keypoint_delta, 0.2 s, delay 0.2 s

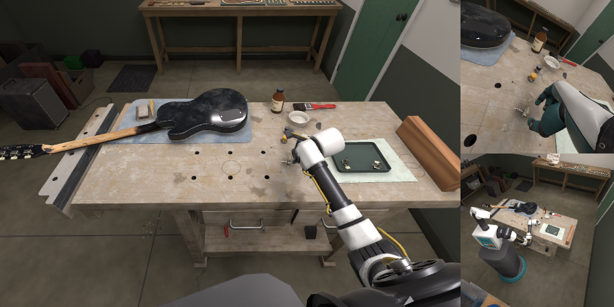R 246 608 533, -19 98 5, 25 -1 97, 18, tips 15 23 124, 15 70 125, 7 43 74, -10 40 66, -22 39 59. Base. Head -18 48. Camera 662, 0 74 67, 100 0 0

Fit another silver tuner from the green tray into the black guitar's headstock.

R562533485399452519401453528t500500500i500500500m500501499l500500500 B500500500
